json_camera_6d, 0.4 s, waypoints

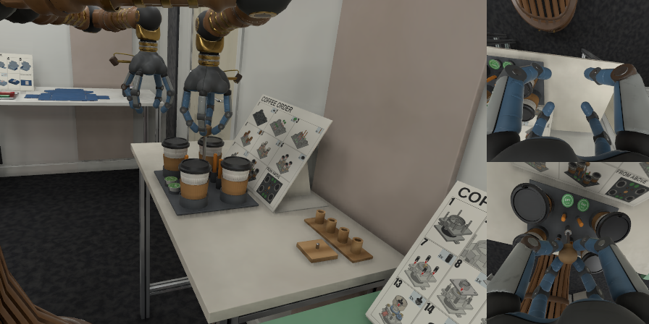R -112 -101 1048, -9 94 33, -10 32 -94, 34, tips 0 -27 178, 27 0 178, 0 27 178, -26 0 178. L -326 -193 1218, -9 94 32, -97 -16 20, 93, tips 0 56 179, 56 0 178, 0 -56 179, -56 0 178. Base. Camera 453, 9 -94 -33
{"right": {"position": [-0.112, -0.101, 1.048], "rotation": [0.992, 0.113, -0.064, -0.097, 0.323, -0.941], "gripper": 0.034, "thumb": [0.000, -0.027, 0.178], "index": [0.027, 0.000, 0.178], "middle": [0.000, 0.027, 0.178], "ring": [-0.026, 0.000, 0.178]}, "left": {"position": [-0.326, -0.193, 1.218], "rotation": [-0.244, 0.294, -0.924, -0.966, -0.160, 0.204], "gripper": 0.093, "thumb": [0.000, 0.056, 0.179], "index": [0.056, 0.000, 0.178], "middle": [0.000, -0.056, 0.179], "ring": [-0.056, 0.000, 0.178]}, "base": [0.000, 0.000, 0.000]}

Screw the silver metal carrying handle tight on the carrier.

{"right": {"position": [-0.112, -0.101, 1.048], "rotation": [0.783, 0.267, -0.562, -0.616, 0.208, -0.759], "gripper": 0.018, "thumb": [0.000, -0.020, 0.175], "index": [0.016, 0.000, 0.173], "middle": [0.000, 0.018, 0.174], "ring": [-0.017, -0.001, 0.173]}, "left": {"position": [-0.326, -0.193, 1.218], "rotation": [-0.244, 0.295, -0.924, -0.966, -0.160, 0.204], "gripper": 0.093, "thumb": [0.000, 0.057, 0.179], "index": [0.056, 0.000, 0.178], "middle": [0.000, -0.057, 0.178], "ring": [-0.056, 0.000, 0.178]}, "base": [0.000, 0.000, 0.000]}
